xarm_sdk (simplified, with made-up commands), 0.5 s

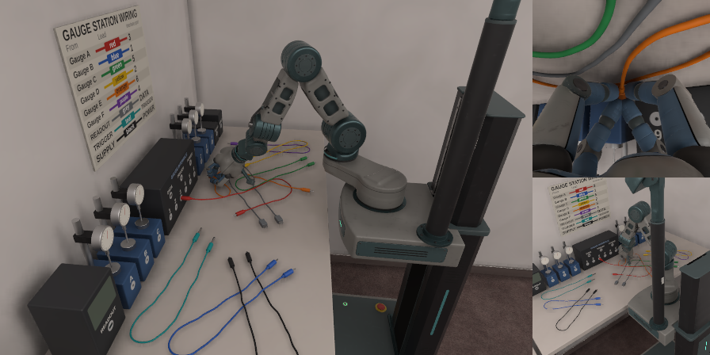R 618 -146 888, 65 -30 -69, 74 43 51, 6, tips 0 -16 156, 18 0 157, 0 9 153, -8 0 153. Base. Camera 287 956 1566, 11 -85 -52, -99 -13 0
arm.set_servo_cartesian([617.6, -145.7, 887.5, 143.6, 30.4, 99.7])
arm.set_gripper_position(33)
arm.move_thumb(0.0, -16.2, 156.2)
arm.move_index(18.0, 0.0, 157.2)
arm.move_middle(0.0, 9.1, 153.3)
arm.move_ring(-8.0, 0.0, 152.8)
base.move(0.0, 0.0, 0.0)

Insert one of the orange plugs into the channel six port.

arm.set_servo_cartesian([611.3, -140.5, 906.9, 144.4, 30.3, 102.7])
arm.set_gripper_position(0)
arm.move_thumb(0.0, -5.2, 151.2)
arm.move_index(0.0, 0.0, 148.2)
arm.move_middle(0.0, 1.1, 148.3)
arm.move_ring(0.0, 0.0, 148.8)
base.move(-0.1, 0.0, 0.0)
